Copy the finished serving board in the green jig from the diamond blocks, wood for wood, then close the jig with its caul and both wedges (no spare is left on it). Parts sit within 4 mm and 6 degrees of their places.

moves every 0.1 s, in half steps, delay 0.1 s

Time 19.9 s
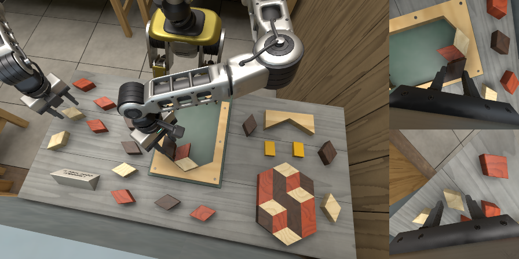C569 R390652328500600500561500579053e356588391 L476644294518597484434500425037e536579316

R500514500 L501530499
R500506500 L500526497
L499520493
L499512493
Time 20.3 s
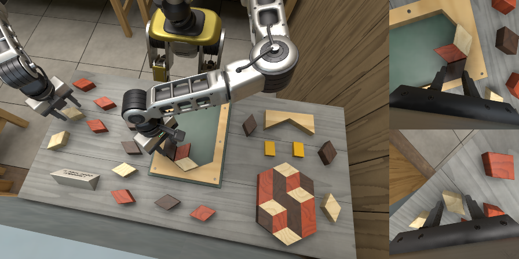C569 R390655328500600500561500579053e356589391 L476650293518597484434500425037e536582316

L499506496
hold
hold
R500500500500500500460 L500500500500498500510
R500500500500500500460 L500500500500498500507
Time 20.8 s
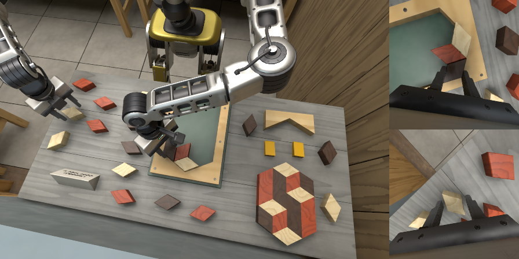C569 R390655328500600500561500579053e356589391 L476651292518597484434500425037e535583316

R500500500500500500460 L500500500500500500500
R500500500500500500490
R500496500500500500490 L500496500
R500476500500500500490 L499476501
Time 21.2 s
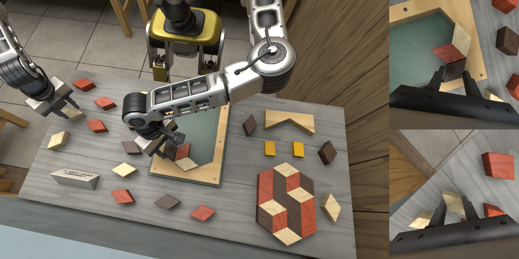C569 R390655328500600500561500579037e356589391 L476651292518597484435500424044e535583316

R504452499e497482503 L500454497501496501500
R526434492e503474483 L516450471507474510500
R553430485 L536462440512450521500
R584444477 L546480424514438529500
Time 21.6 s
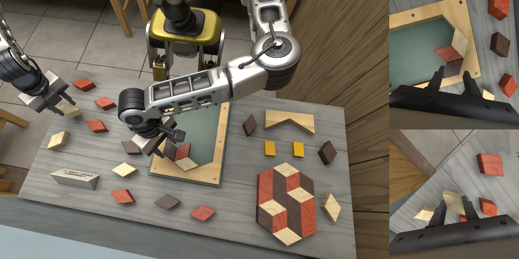C569 R392645328500600500561500579037e356586390 L477644290516598487441500419044e537580316

R604466472500502500500 L544494424514434531500
R612484469 L539500426509430533500
R615494469 L538500427504430533500
R615498469500502497500 L538500424498432535500
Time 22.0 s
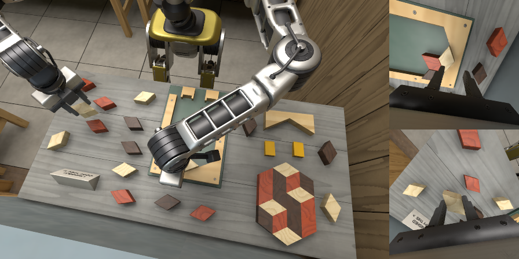C569 R413637322500600500562500578037e363584374 L486641274496600500487500401044e546583317

R615500469499504499500 L539500420494432534500e547508511
R615500469e575492419 L542502417491434531500e541508511
R612500469500502500500 L542504417488440528500
R612498469 L535514435488454520500
